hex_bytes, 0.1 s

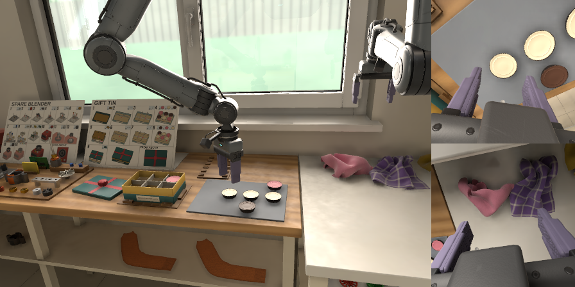R 503 214 972, 4 98 17, 97 0 -23, 94. L 19 408 857, 0 100 0, 53 0 -85, 60. Base. Camera 488, -2 33 94, 100 6 0

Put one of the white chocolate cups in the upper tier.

8008008008008008000008F68FC8078008008005D1800800800
